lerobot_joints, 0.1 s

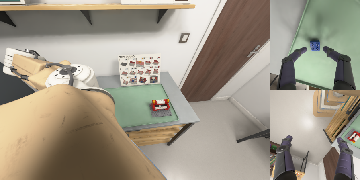R joints 149 27 -103 114 -83 53 84, 282 -200 456, 0 0 -100, 0 100 0, 126, tips 0 -74 146, 0 74 147. L joints 88 124 -131 78 -48 9 -127, -55 678 48, 0 0 -100, 100 10 0, 46, tips 0 31 146, 0 -31 147. Torso joints 602. Base. Head 58 46. Camera 56 71 653, 37 59 -72, 84 -54 0
{"right_j1.pos": 149.1, "right_j2.pos": 26.9, "right_j3.pos": -103.3, "right_j4.pos": 113.5, "right_j5.pos": -83.3, "right_j6.pos": 53.4, "right_j7.pos": 83.6, "right_grip.pos": 100, "right_thumb_x.pos": 0.0, "right_thumb_y.pos": -74.4, "right_thumb_z.pos": 146.1, "right_index_x.pos": 0.0, "right_index_y.pos": 73.6, "right_index_z.pos": 146.7, "left_j1.pos": 88.4, "left_j2.pos": 123.8, "left_j3.pos": -131.4, "left_j4.pos": 78.4, "left_j5.pos": -47.7, "left_j6.pos": 9.1, "left_j7.pos": -126.7, "left_grip.pos": 36, "left_thumb_x.pos": 0.0, "left_thumb_y.pos": 31.3, "left_thumb_z.pos": 146.0, "left_index_x.pos": 0.0, "left_index_y.pos": -31.1, "left_index_z.pos": 146.6, "t1.pos": 601.7, "forward.pos": 0.0, "left.pos": 0.0, "turn_left.pos": 0.0, "pan.pos": 57.6, "tilt.pos": 45.8}

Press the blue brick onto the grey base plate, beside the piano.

{"right_j1.pos": 149.1, "right_j2.pos": 26.9, "right_j3.pos": -103.3, "right_j4.pos": 113.5, "right_j5.pos": -83.3, "right_j6.pos": 53.4, "right_j7.pos": 83.6, "right_grip.pos": 100, "right_thumb_x.pos": 0.0, "right_thumb_y.pos": -74.4, "right_thumb_z.pos": 146.1, "right_index_x.pos": 0.0, "right_index_y.pos": 73.6, "right_index_z.pos": 146.8, "left_j1.pos": 90.1, "left_j2.pos": 123.5, "left_j3.pos": -133.7, "left_j4.pos": 78.1, "left_j5.pos": -46.6, "left_j6.pos": 8.2, "left_j7.pos": -126.2, "left_grip.pos": 36, "left_thumb_x.pos": 0.0, "left_thumb_y.pos": 31.1, "left_thumb_z.pos": 145.8, "left_index_x.pos": 0.0, "left_index_y.pos": -31.2, "left_index_z.pos": 146.5, "t1.pos": 601.7, "forward.pos": -0.1, "left.pos": 0.1, "turn_left.pos": 0.0, "pan.pos": 57.6, "tilt.pos": 45.8}
